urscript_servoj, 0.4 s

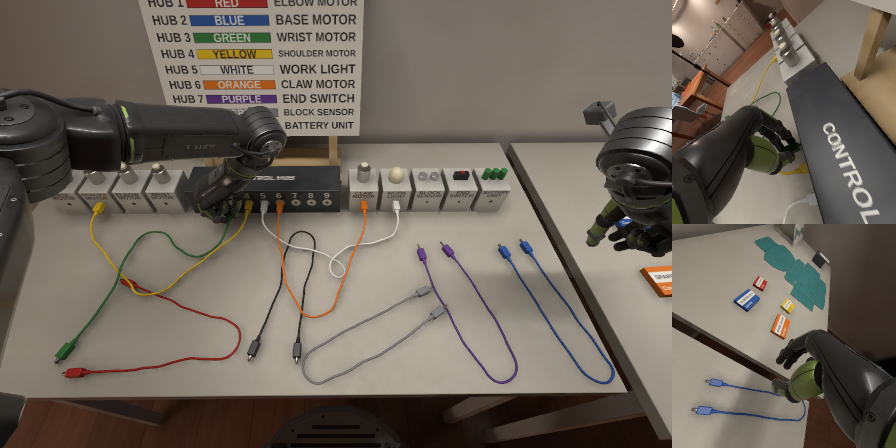R joints 122 71 -129 121 -112 104 -44, 384 -429 144, 3 0 -100, -1 -100 0, 23, tips 15 28 125, 24 66 126, 6 65 126, -10 41 66, -21 39 60. L joints 94 21 -117 76 -96 100 -28, 520 225 46, -3 0 -100, 16 -99 -1, 5, tips 15 -34 125, 26 -55 126, 3 -54 125, -10 -43 56, -22 -42 51. Torso joints 389. Base. Head 0 52. Camera 98 -1 551, 62 0 -79, 0 -100 0
servoj([2.1362, 1.2402, -2.2524, 2.1037, -1.9558, 1.8098, -0.7661]) # right
rq_move(195) # right
set_thumb([0.015, 0.028, 0.125]) # right
set_index([0.024, 0.066, 0.126]) # right
set_middle([0.006, 0.065, 0.126]) # right
set_ring([-0.010, 0.041, 0.066]) # right
set_little([-0.021, 0.039, 0.060]) # right
servoj([1.6346, 0.3715, -2.0460, 1.3240, -1.6792, 1.7378, -0.4817]) # left
rq_move(242) # left
set_thumb([0.015, -0.034, 0.125]) # left
set_index([0.026, -0.055, 0.126]) # left
set_middle([0.003, -0.054, 0.125]) # left
set_ring([-0.010, -0.043, 0.056]) # left
set_little([-0.022, -0.042, 0.051]) # left
set_torso([0.389])
set_base([0.000, 0.000, 0.0000])
set_head([-0.0004, 0.9059])

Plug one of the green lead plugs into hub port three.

rq_move(196) # right
set_index([0.023, 0.066, 0.126]) # right
set_middle([0.006, 0.065, 0.125]) # right
servoj([1.6289, 0.3553, -2.0451, 1.2781, -1.6830, 1.7330, -0.5102]) # left
rq_move(255) # left
set_thumb([0.019, -0.065, 0.112]) # left
set_index([0.020, -0.040, 0.119]) # left
set_middle([0.005, -0.041, 0.117]) # left
set_little([-0.021, -0.041, 0.052]) # left
set_base([0.000, 0.000, 0.0001])
